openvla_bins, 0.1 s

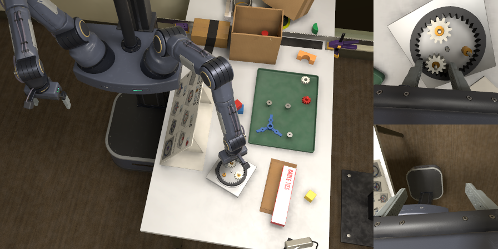R -485 -75 1570, 4 44 90, -99 -10 9, 110. L 192 159 1864, 5 44 90, -89 42 -16, 49. Base. Camera 1792, -4 -44 -90

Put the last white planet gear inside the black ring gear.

128 128 128 128 128 128 255 131 120 122 128 128 129 120 128 128 128
